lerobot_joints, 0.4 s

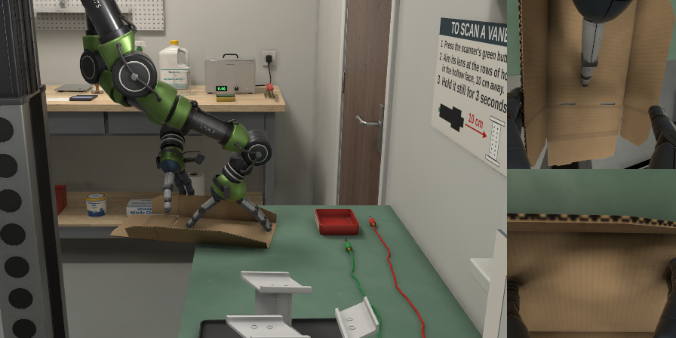R joints -5 16 47 10 -101 13, 438 -169 817, 1 0 -100, 99 -17 1, 126, tips 0 -103 127, 12 102 129, -12 102 128. L joints -48 -4 80 53 -49 92, 309 -146 882, 11 -25 -96, -28 -94 21, 126, tips 0 89 137, 12 -92 135, -12 -95 134. Torso joints 837. Base. Camera 345 -1570 1397, 11 95 -28, 99 -11 0
{"right_j1.pos": -5.1, "right_j2.pos": 16.2, "right_j3.pos": 46.9, "right_j4.pos": 10.0, "right_j5.pos": -101.5, "right_j6.pos": 13.4, "right_grip.pos": 100, "right_thumb_x.pos": 0.0, "right_thumb_y.pos": -103.1, "right_thumb_z.pos": 126.5, "right_index_x.pos": 11.5, "right_index_y.pos": 102.2, "right_index_z.pos": 128.5, "right_middle_x.pos": -11.5, "right_middle_y.pos": 102.5, "right_middle_z.pos": 128.4, "left_j1.pos": -47.6, "left_j2.pos": -4.2, "left_j3.pos": 80.0, "left_j4.pos": 52.9, "left_j5.pos": -49.3, "left_j6.pos": 91.8, "left_grip.pos": 100, "left_thumb_x.pos": 0.0, "left_thumb_y.pos": 88.6, "left_thumb_z.pos": 137.0, "left_index_x.pos": 11.5, "left_index_y.pos": -91.7, "left_index_z.pos": 135.5, "left_middle_x.pos": -11.5, "left_middle_y.pos": -94.6, "left_middle_z.pos": 134.2, "t1.pos": 836.7, "forward.pos": 0.0, "left.pos": 0.0, "turn_left.pos": 0.0}

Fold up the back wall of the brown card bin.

{"right_j1.pos": -5.1, "right_j2.pos": 17.1, "right_j3.pos": 43.3, "right_j4.pos": 9.8, "right_j5.pos": -99.2, "right_j6.pos": 13.1, "right_grip.pos": 100, "right_thumb_x.pos": 0.0, "right_thumb_y.pos": -97.8, "right_thumb_z.pos": 130.0, "right_index_x.pos": 11.5, "right_index_y.pos": 97.9, "right_index_z.pos": 131.0, "right_middle_x.pos": -11.5, "right_middle_y.pos": 96.9, "right_middle_z.pos": 132.0, "left_j1.pos": -50.8, "left_j2.pos": -2.0, "left_j3.pos": 77.6, "left_j4.pos": 52.1, "left_j5.pos": -46.7, "left_j6.pos": 94.2, "left_grip.pos": 100, "left_thumb_x.pos": 0.0, "left_thumb_y.pos": 88.6, "left_thumb_z.pos": 136.9, "left_index_x.pos": 11.5, "left_index_y.pos": -88.6, "left_index_z.pos": 137.4, "left_middle_x.pos": -11.5, "left_middle_y.pos": -86.0, "left_middle_z.pos": 138.7, "t1.pos": 835.7, "forward.pos": -0.1, "left.pos": 0.0, "turn_left.pos": 0.0}
